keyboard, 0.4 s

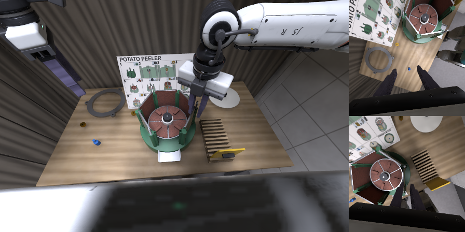R 76 340 249, 0 100 1, 86 1 -52, 22. L -312 254 294, 0 100 0, 56 0 -83, 70. Base. Head -3 56. Camera 598, 0 83 56, 100 0 0

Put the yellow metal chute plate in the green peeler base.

R> d34 f7 s24 e13
